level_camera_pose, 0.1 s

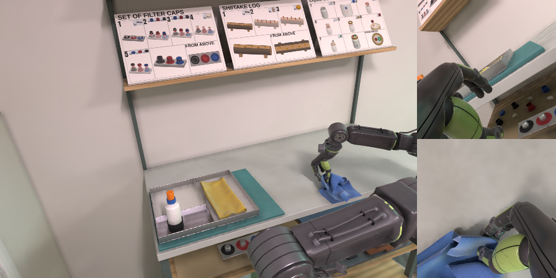R 439 662 955, 24 92 -30, -58 38 72, 0, tips 16 42 123, 23 55 125, 7 55 124, -10 43 56, -22 42 51. L 152 698 641, -28 71 65, 28 70 -66, 52, tips 15 -13 124, 23 -80 125, 6 -81 125, -10 -40 66, -21 -39 60. Base. Camera 699, -4 41 91, 100 9 0
R610666489524592470442538572000t500500500i500500500m500500500r500500500l500500500 L538675410472571565528570434052t500500500i500500500m500500500r500500500l500500500 B500500500

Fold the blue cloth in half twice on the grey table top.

R609666492528589465444545569000t502515494i498491497m499493497 Li500499500l499501500
